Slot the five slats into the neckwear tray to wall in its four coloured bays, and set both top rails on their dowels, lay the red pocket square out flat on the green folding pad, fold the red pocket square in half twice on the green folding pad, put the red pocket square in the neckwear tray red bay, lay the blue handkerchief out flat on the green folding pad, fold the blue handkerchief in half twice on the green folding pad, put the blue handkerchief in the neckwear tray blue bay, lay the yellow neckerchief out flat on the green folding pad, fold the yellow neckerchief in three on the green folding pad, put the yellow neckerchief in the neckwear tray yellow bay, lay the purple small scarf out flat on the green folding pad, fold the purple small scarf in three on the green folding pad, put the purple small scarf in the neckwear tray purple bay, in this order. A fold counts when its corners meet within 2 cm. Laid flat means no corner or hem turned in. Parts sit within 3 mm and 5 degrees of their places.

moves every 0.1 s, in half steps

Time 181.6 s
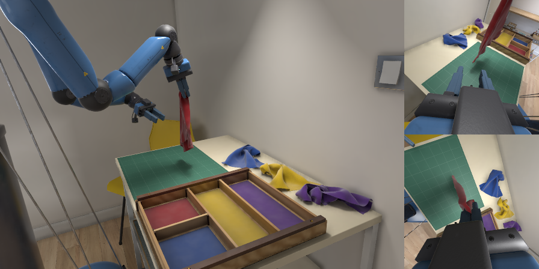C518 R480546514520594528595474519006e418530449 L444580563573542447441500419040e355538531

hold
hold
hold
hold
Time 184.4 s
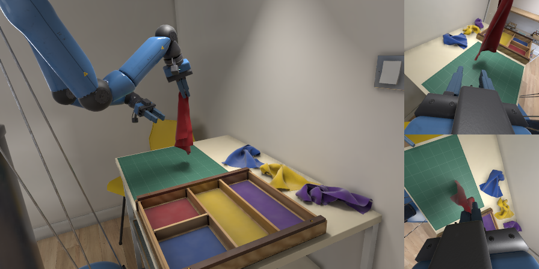C518 R480547514520594528595474519006e418530449 L444580563573542447441500419040e355538531

hold
hold
hold
hold
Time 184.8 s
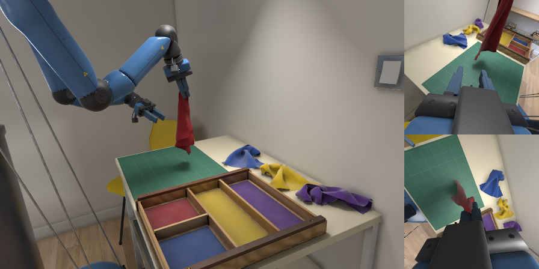C518 R480547514520594528595474519006e418530449 L444580563573542447441500419040e355538531

hold
hold
hold
hold
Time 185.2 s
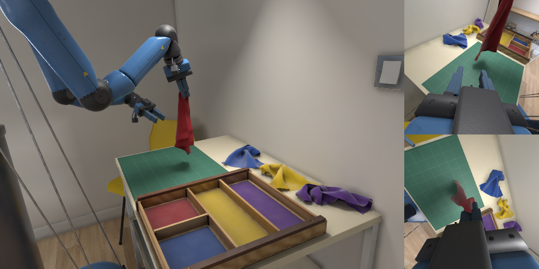C518 R480547514520594528595474519006e418530449 L444580563573542447441500419040e355538531

hold
hold
hold
hold
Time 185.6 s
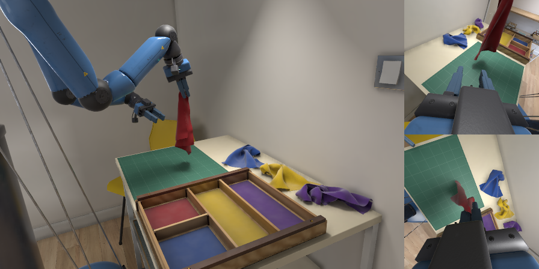C518 R480547514520594528595474519006e418530449 L444580563573542447441500419040e355538531

hold
hold
hold
hold
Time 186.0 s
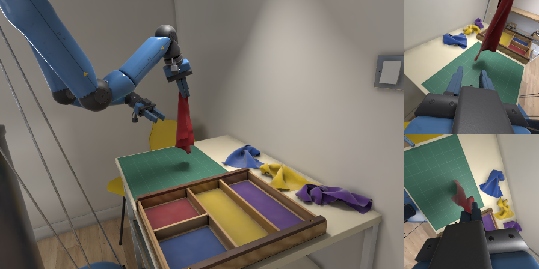C518 R480547514520594528595474519006e418530449 L444580563573542447441500419040e355538531

hold
hold
hold
hold
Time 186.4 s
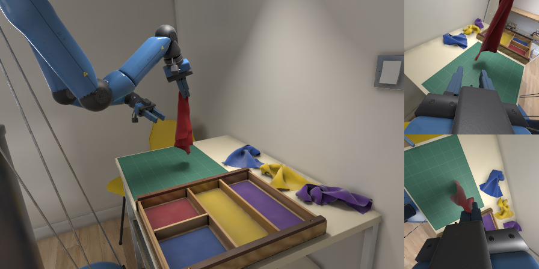C518 R480547514520594528595474519006e418530449 L444580563573542447441500419040e355538531

hold
hold
hold
hold
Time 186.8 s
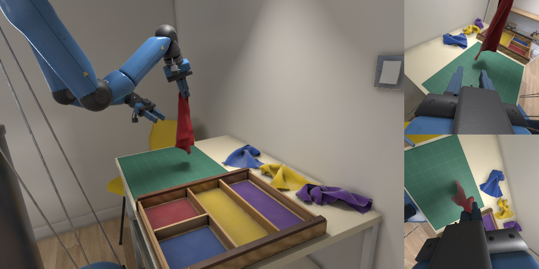C518 R480547514520594528595474519006e418530449 L444580563573542447441500419040e355538531

hold
hold
hold
hold
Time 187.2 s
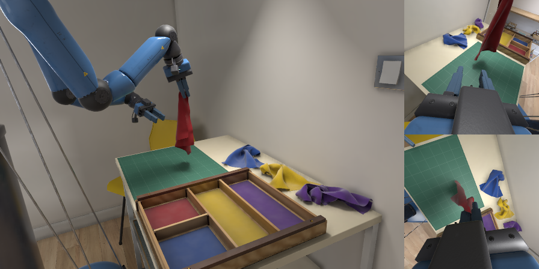C518 R480547514520594528595474519006e418530449 L444580563573542447441500419040e355538531

hold
hold
hold
hold
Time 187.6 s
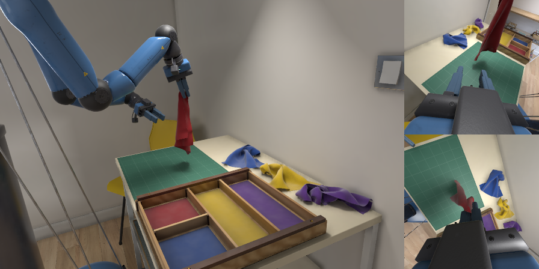C518 R480547514520594528595474519006e418530449 L444580563573542447441500419040e355538531

hold
hold
hold
hold
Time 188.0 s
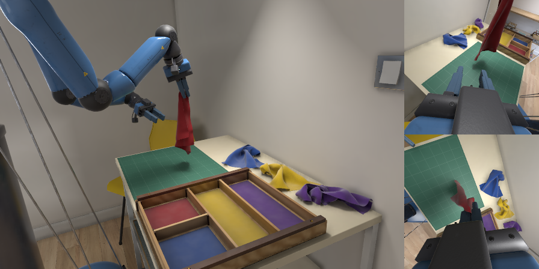C518 R480547514520594528595474519006e418530449 L444580563573542447441500419040e355538531

hold
hold
hold
hold
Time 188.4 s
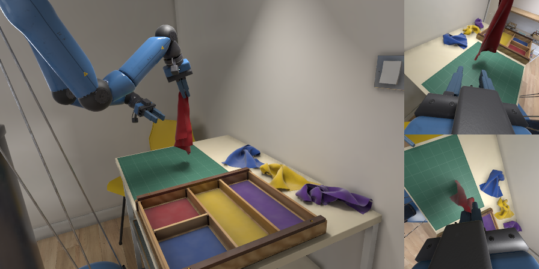C518 R480547514520594528595474519006e418530449 L444580563573542447441500419040e355538531

hold
hold
hold
hold
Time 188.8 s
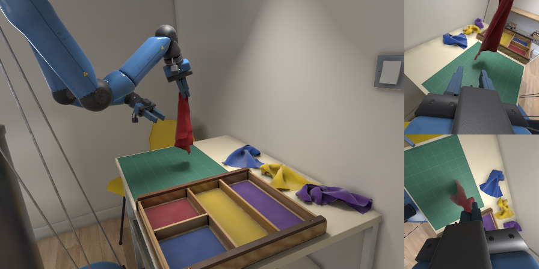C518 R480547514520594528595474519006e418530449 L444580563573542447441500419040e355538531

hold
hold
hold
hold
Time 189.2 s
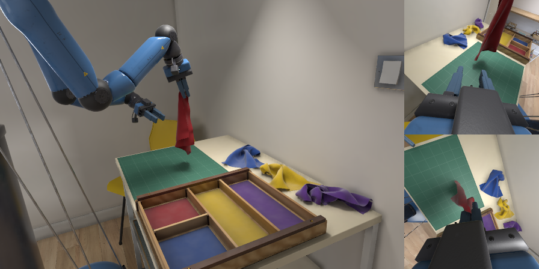C518 R480547514520594528595474519006e418530449 L444580563573542447441500419040e355538531

hold
hold
hold
hold
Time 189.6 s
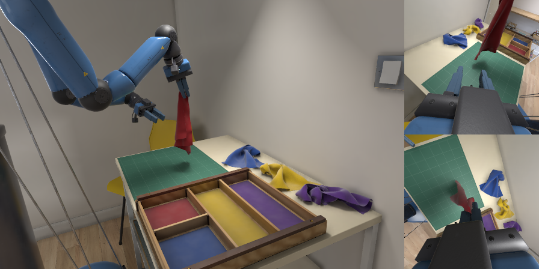C518 R480546514520594528595474519006e418530449 L444580563573542447441500419040e355538531

hold
hold
hold
hold
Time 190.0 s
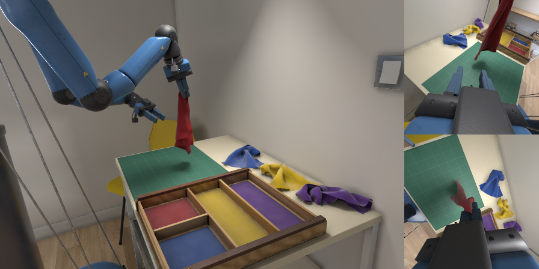C518 R480547514520594528595474519006e418530449 L444580563573542447441500419040e355538531

hold
hold
hold
hold
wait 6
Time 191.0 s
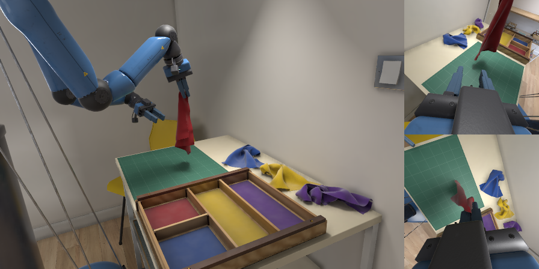C518 R480547514520594528595474519006e418530449 L444580563573542447441500419040e355538531

hold
hold
hold
hold
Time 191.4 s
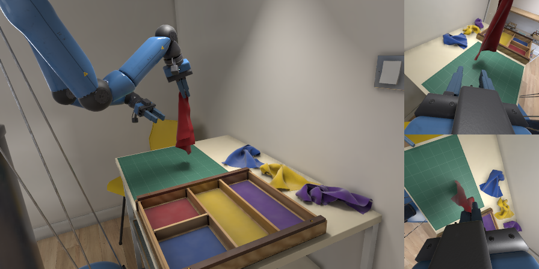C518 R480547514520594528595474519006e418530449 L444580563573542447441500419040e355538531

hold
hold
hold
hold
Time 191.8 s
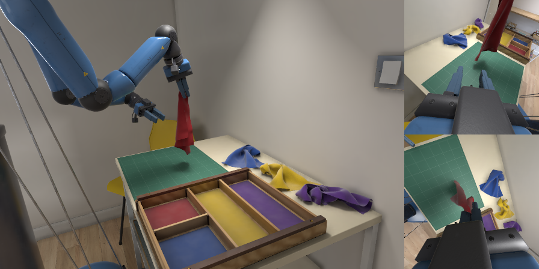C518 R480546514520594528595474519006e418530449 L444580563573542447441500419040e355538531

hold
hold
hold
hold
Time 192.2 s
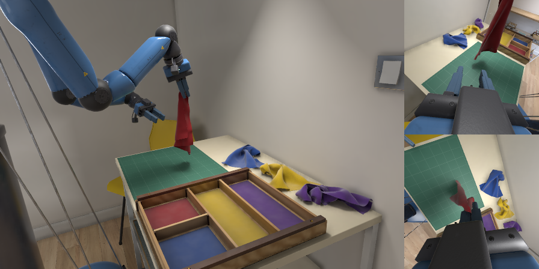C518 R480547514520594528595474519006e418530449 L444580563573542447441500419040e355538531

hold
hold
hold
hold
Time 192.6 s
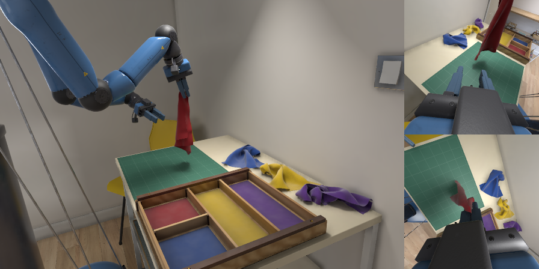C518 R480547514520594528595474519006e418530449 L444580563573542447441500419040e355538531

hold
hold
hold
hold
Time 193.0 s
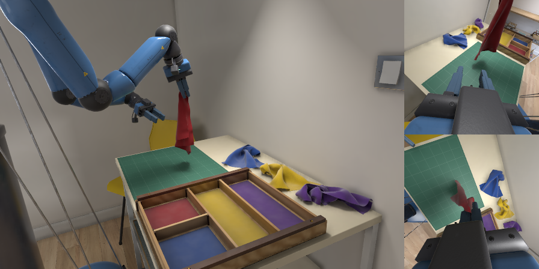C518 R480547514520594528595474519006e418530449 L444580563573542447441500419040e355538531

hold
hold
hold
hold
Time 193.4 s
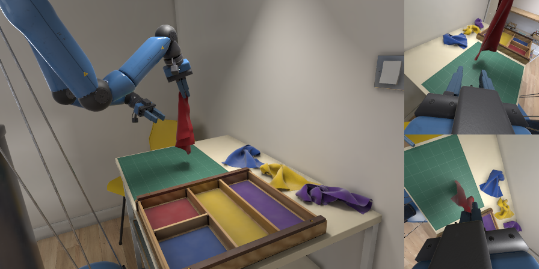C518 R480547514520594528595474519006e418530449 L444580563573542447441500419040e355538531

hold
hold
hold
hold
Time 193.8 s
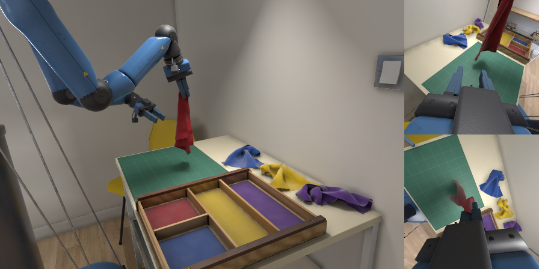C518 R480547514520594528595474519006e418530449 L444580563573542447441500419040e355538531

hold
hold
hold
hold
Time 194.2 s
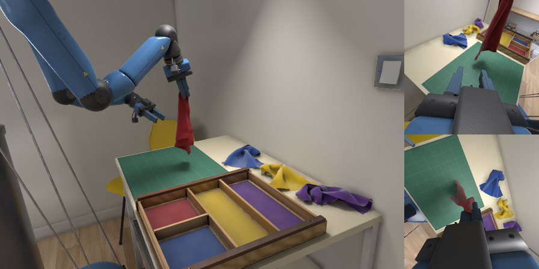C518 R480546514520594528595474519006e418530449 L444580563573542447441500419040e355538531

hold
hold
hold
hold
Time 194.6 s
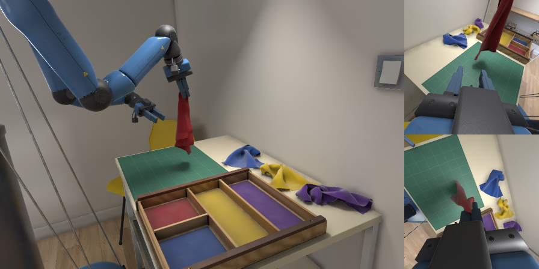C518 R480547514520594528595474519006e418530449 L444580563573542447441500419040e355538531

hold
hold
hold
hold
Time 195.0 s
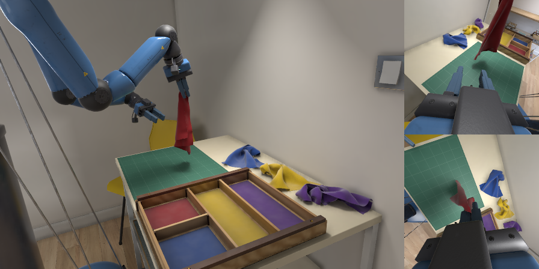C518 R480547514520594528595474519006e418530449 L444580563573542447441500419040e355538531

hold
hold
hold
hold
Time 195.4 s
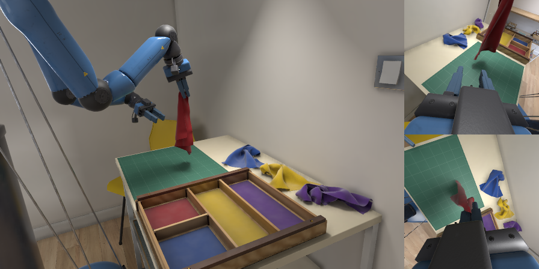C518 R480547514520594528595474519006e418530449 L444580563573542447441500419040e355538531

hold
hold
hold
hold
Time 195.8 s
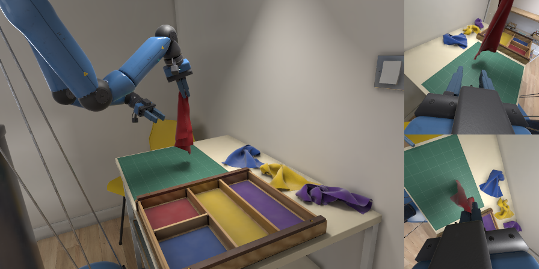C518 R480547514520594528595474519006e418530449 L444580563573542447441500419040e355538531

hold
hold
hold
hold
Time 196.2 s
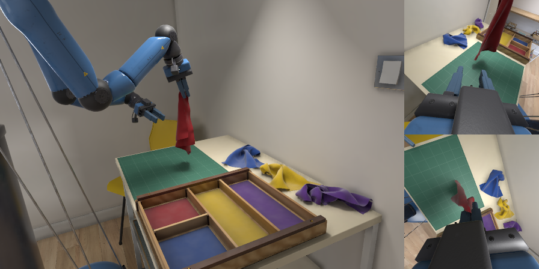C518 R480547514520594528595474519006e418530449 L444580563573542447441500419040e355538531

hold
hold
hold
hold
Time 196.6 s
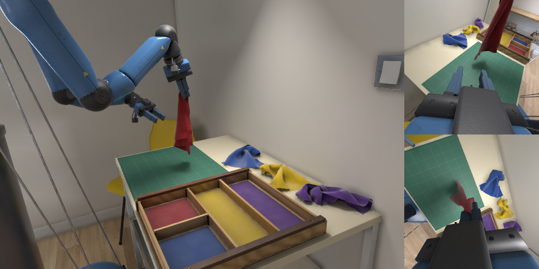C518 R480547514520594528595474519006e418530449 L444580563573542447441500419040e355538531

hold
hold
hold
hold
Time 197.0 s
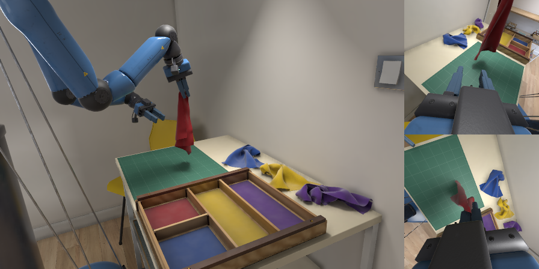C518 R480547514520594528595474519006e418530449 L444580563573542447441500419040e355538531

hold
hold
hold
hold
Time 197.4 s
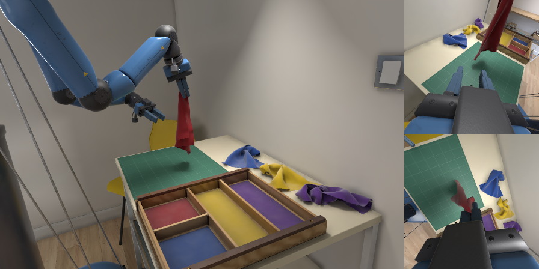C518 R480547514520594528595474519006e418530449 L444580563573542447441500419040e355538531

hold
hold
hold
hold
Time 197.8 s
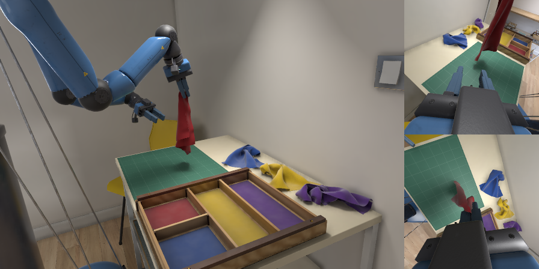C518 R480547514520594528595474519006e418530449 L444580563573542447441500419040e355538531

hold
hold
hold
hold
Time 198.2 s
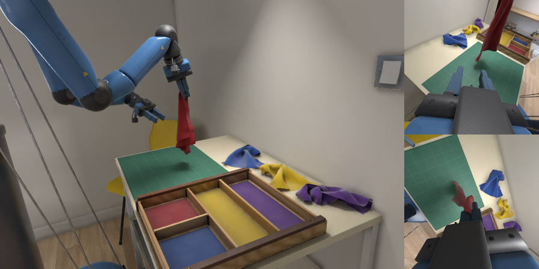C518 R480547514520594528595474519006e418530449 L444580563573542447441500419040e355538531

hold
hold
hold
hold
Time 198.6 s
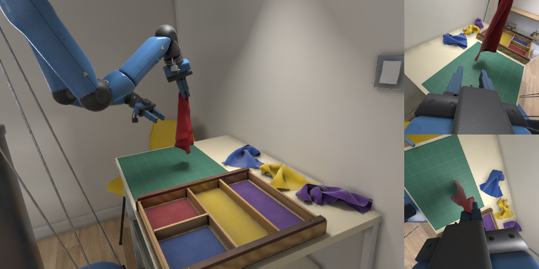C518 R480547514520594528595474519006e418530449 L444580563573542447441500419040e355538531

hold
hold
hold
hold
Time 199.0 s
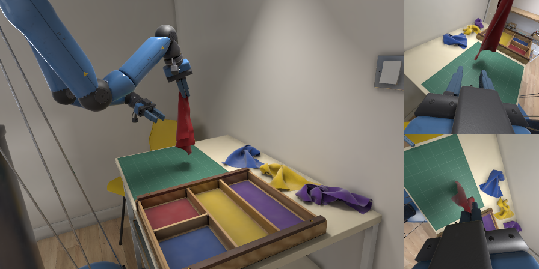C518 R480547514520594528595474519006e418530449 L444580563573542447441500419040e355538531

hold
hold
hold
hold
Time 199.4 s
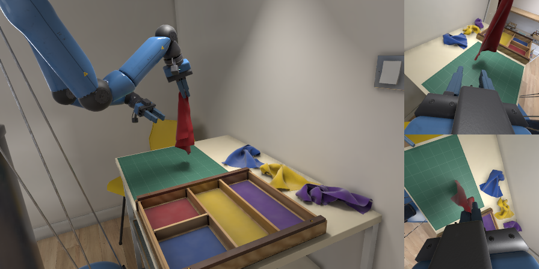C518 R480547514520594528595474519006e418530449 L444580563573542447441500419040e355538531

hold
hold
hold
hold
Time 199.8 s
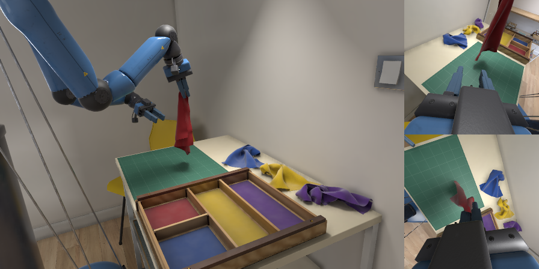C518 R480547514520594528595474519006e418530449 L444580563573542447441500419040e355538531

hold
R500498500500498500500
R500498500499496499500
R499498501498492496500
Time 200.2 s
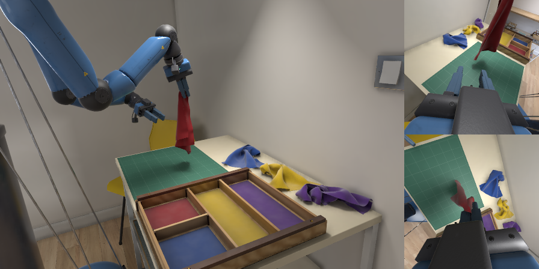C518 R480546514520594528594474521006e419530449 L444580562573542447441500419040e355538531

R497498503498488493500 L499500499
R500496503497484492500 L500500497500502497500
R500496503498482490500 L500502497
R499496504497480489500 L501502499
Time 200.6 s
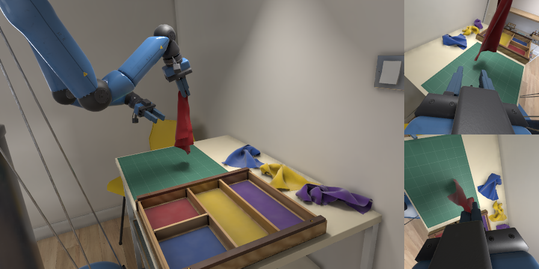C518 R480546515523593529589468532006e418530449 L444581562573541446441500419040e355538531

R499496504497480489500 L500502497
R499496504497480489500 L500502497
R499496504497480489500 L500502497499500499500
R499496504498480490500 L500502497
